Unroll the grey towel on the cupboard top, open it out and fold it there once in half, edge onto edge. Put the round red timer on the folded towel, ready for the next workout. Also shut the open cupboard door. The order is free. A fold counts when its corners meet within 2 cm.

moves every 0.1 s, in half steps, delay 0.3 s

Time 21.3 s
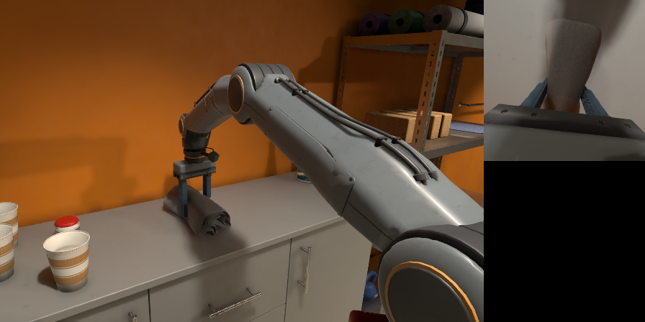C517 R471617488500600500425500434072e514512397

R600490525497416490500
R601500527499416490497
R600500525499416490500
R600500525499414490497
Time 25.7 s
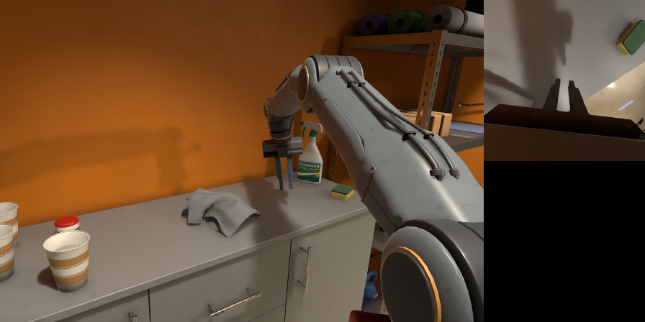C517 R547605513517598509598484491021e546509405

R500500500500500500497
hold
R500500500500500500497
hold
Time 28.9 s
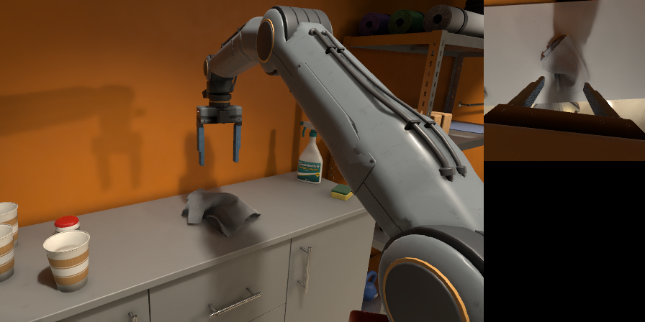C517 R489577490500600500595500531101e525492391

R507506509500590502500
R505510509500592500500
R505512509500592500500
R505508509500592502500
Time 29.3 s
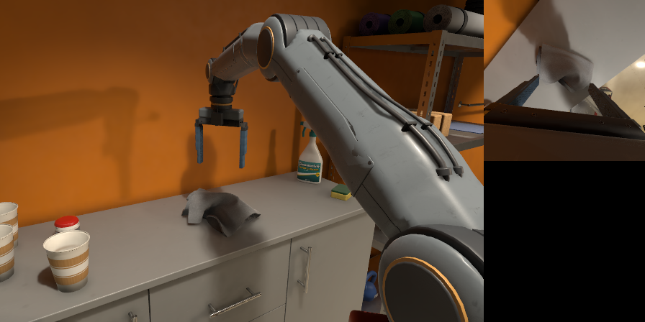C517 R490579492500600500593500463128e526495393

R508506511500592502500
R505508509500592500500
R505510509500592500500
R505508509500582500500
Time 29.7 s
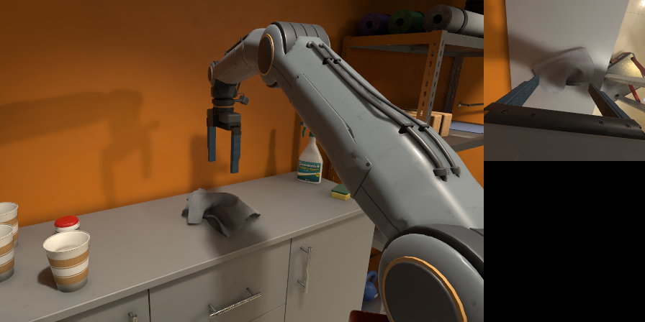C517 R492581494500600500549500413128e526497395

R505504505500550500500
hold
hold
hold
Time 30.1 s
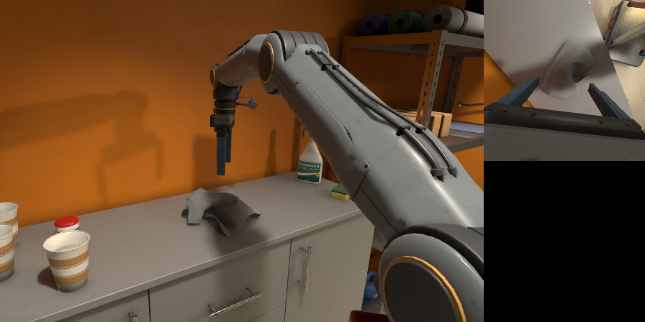C517 R493583496500600499484500401128e526501396

R503504504500538500500
R503508508500570502500
R503506506500554500500
R502500502
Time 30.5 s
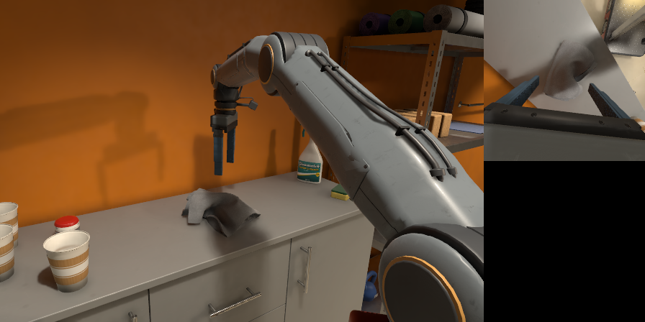C517 R493583496500600500477500403128e526501397

hold
hold
R491538495
R483576490
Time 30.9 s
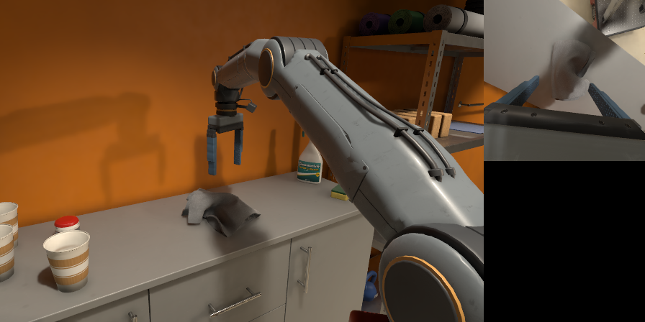C517 R493584497500600499446500416128e526503397

R480596489
R485590490
R489578493
R494562497
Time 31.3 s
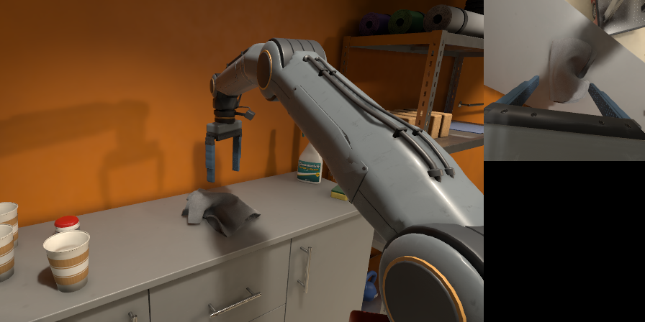C517 R492592496500600499446500416128e525504398

R498556498
R498556500
R500556500
R500552500
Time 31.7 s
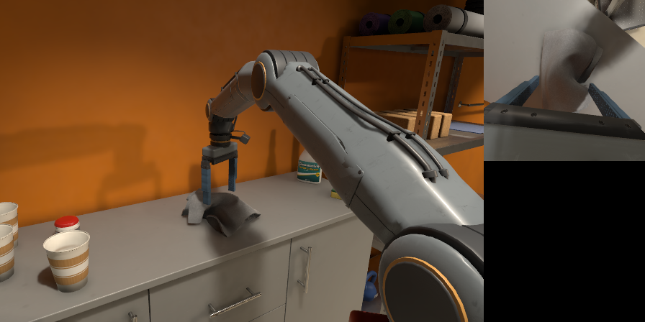C517 R490609494500600499446500416128e523509399

R500532500
hold
hold
R500502498500500502496
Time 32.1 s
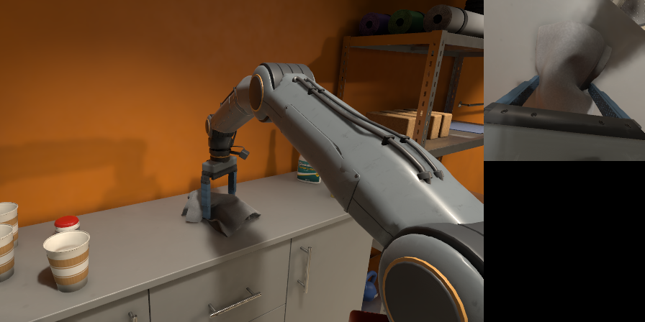C517 R490621494500600499446500416128e523514401

hold
hold
R500502500498500500496
R500500500498500500496
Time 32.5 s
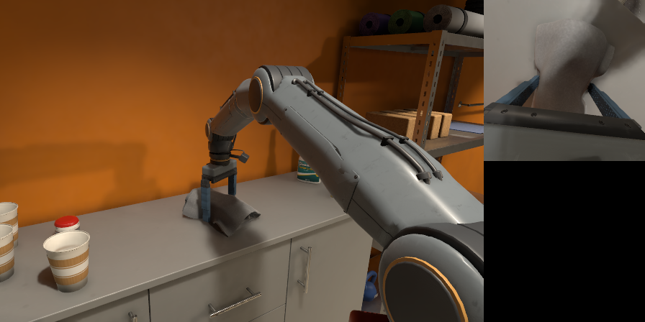C517 R489622494500600500446500416128e523514401

R500500498500500500496
R498500498500500500496
R498502498500500500496
R500502500498500500496
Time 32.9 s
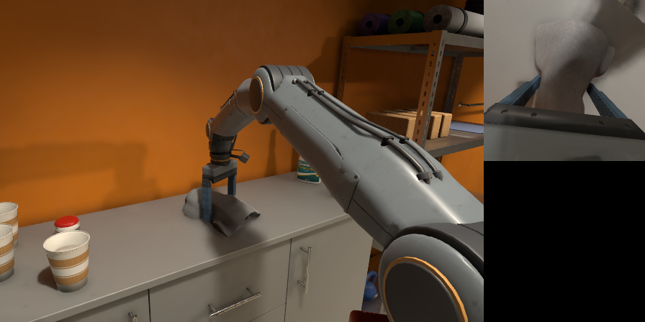C517 R490622495500600500446500416120e523514401

R500500500498500500496
R500502500500500500496
R500500498500500502496
hold
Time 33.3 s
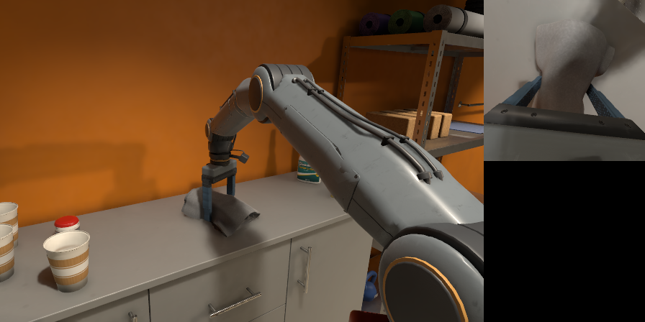C517 R489622494500600500446500416113e523514401

R500502500498500500496
hold
R500502500500500500496
hold
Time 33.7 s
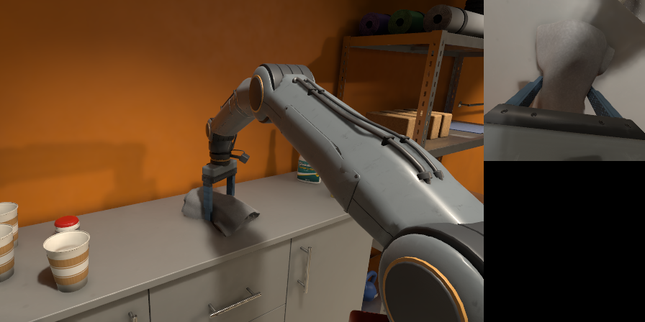C517 R489622494500600500446500416106e523514401

R500500498500500500496
hold
R500500500498500500496
R500502500
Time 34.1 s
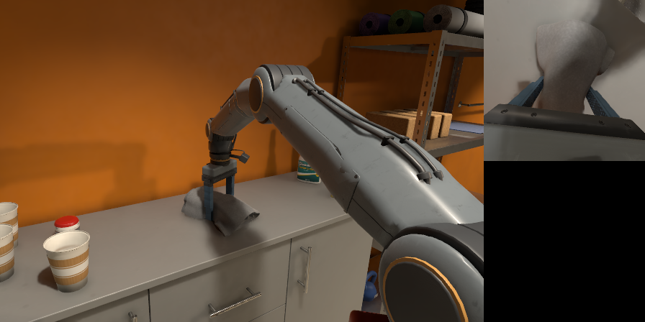C517 R489622494500600500446500416100e523514401

R500502500500500502496
hold
R500502500500500500496
hold
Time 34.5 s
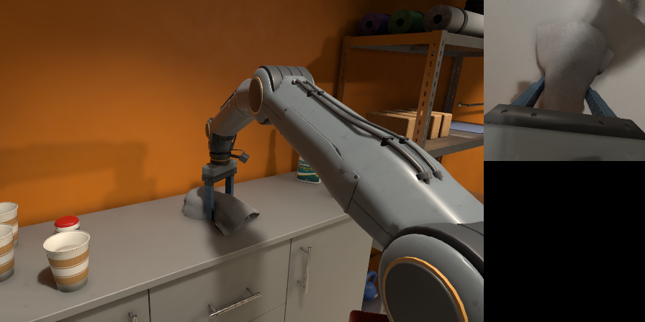C517 R490622494500600500446500416093e523515401

R498500498500500500496
hold
R500502500498500500496
hold
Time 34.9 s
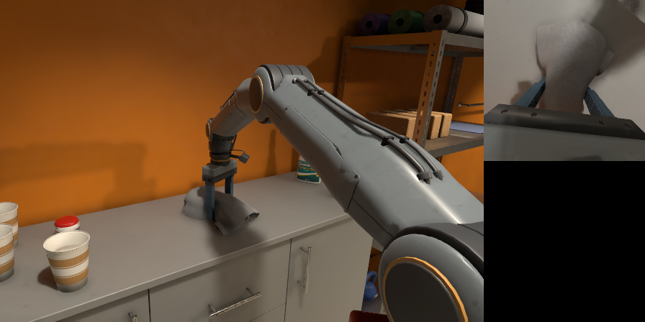C517 R490622494500600500446500416087e523514401

R500502500500500500496
hold
R500500500500500500496
hold
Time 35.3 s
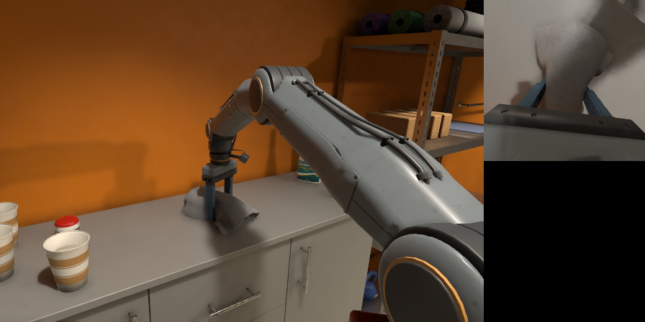C517 R489622494500600499446500416081e523515401

R500502498500500502496
hold
R500500500500500500496
hold
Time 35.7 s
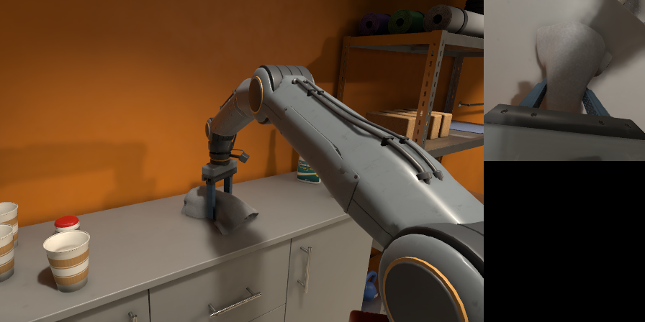C517 R489622494500600500446500416076e523514401

R500502500500500500496
hold
R500502500500500500496
hold
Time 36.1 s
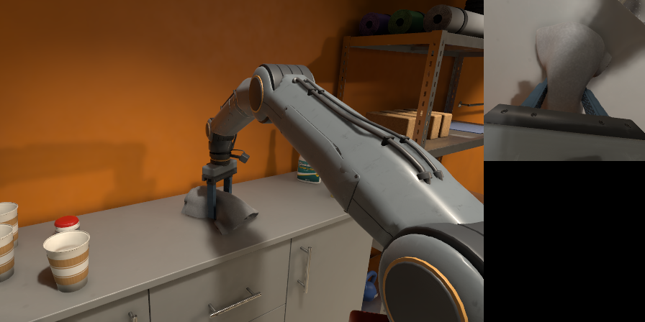C517 R489622494500600500446500416071e523514401

R498502500500500500496
hold
R500502500500500500496
hold
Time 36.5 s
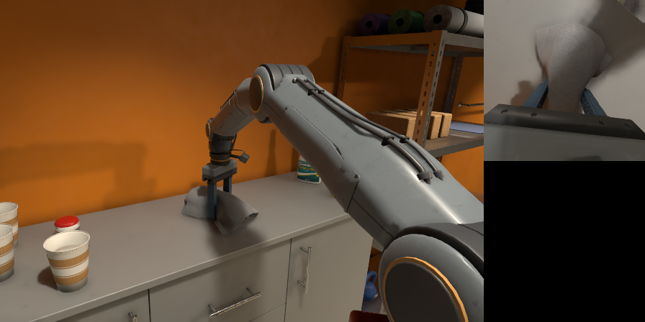C517 R490622494500600500446500416067e523514401

R500502500500500500496
hold
R500502500500500500496
hold
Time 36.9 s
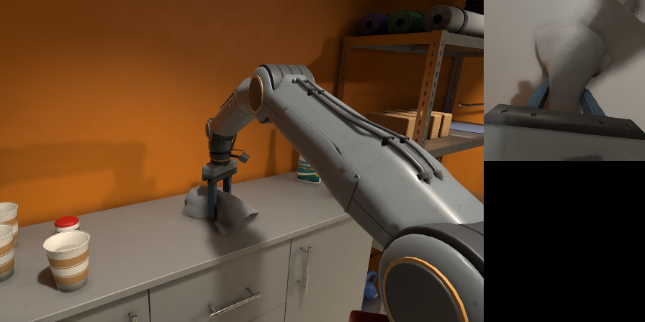C517 R490622494500600500446500416064e523514401

R498502500500500500496
hold
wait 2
R500502500500500502496
hold
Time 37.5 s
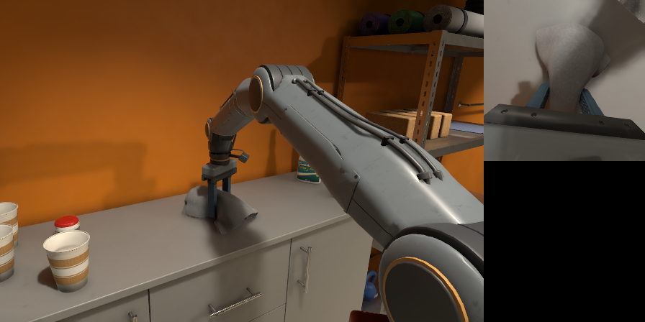C517 R489622494500600500446500416060e523514401

hold
hold
R510468503500492498494
R523436505500480498500
R546436510499460496494
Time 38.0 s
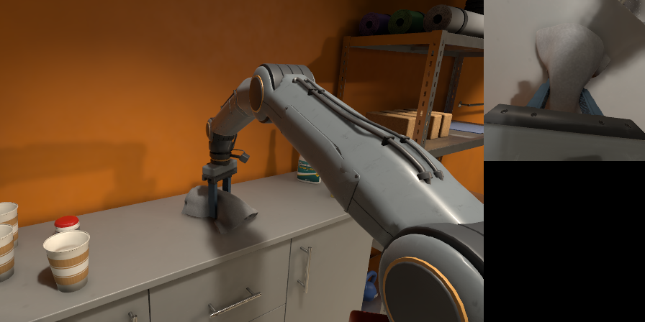C517 R489622494500600500446500416059e523514401

R565458515499440494500
R577480518499428494494
R577490516501426494500
R575498516501426492494
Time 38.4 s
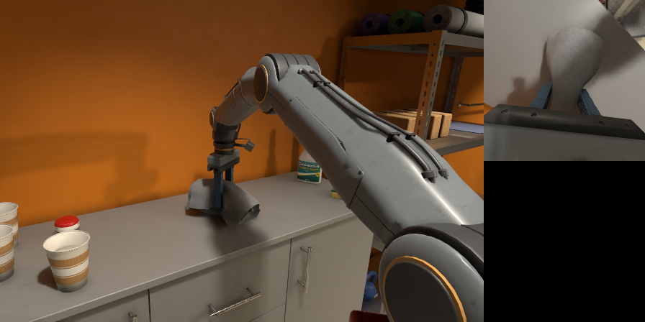C517 R494613496501600500460501408051e525509400

R577496516499424490500
R577496518499424490494
R575496518499422492500
R575496520499422492500
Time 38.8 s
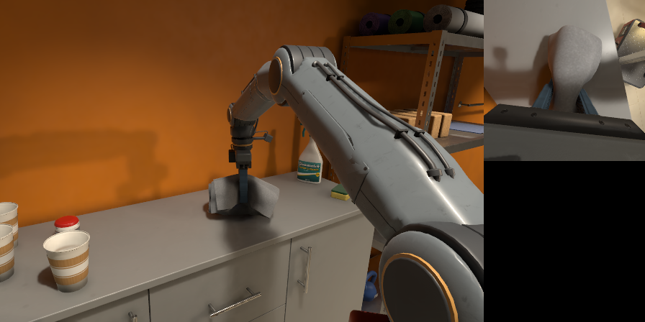C517 R511610499505600502513502401046e532505401

R574498522497424490500
R572498525494424489494
R568498527494424489500
R566496527494424489500
